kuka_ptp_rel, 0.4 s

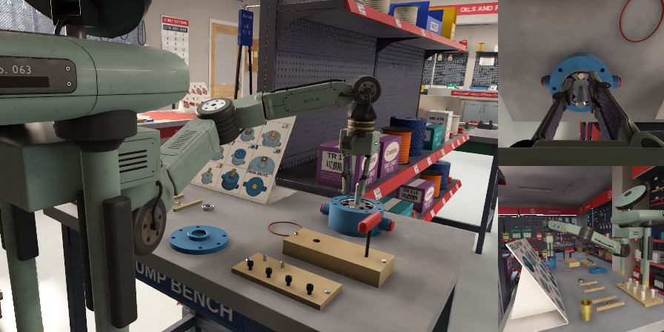R joints -19 113 84 73 -110 -102 -57, 767 -204 118, 0 0 -100, 0 100 0, 23. Torso joints 594. Base. Camera -161 -561 399, 78 58 -24, 61 -79 3

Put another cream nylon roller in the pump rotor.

PTP_REL {A1 -8.84, A2 3.15, A3 -5.88, A4 6.70, A5 -3.86, A6 -3.17, A7 -0.57}
GRIP(24.4)
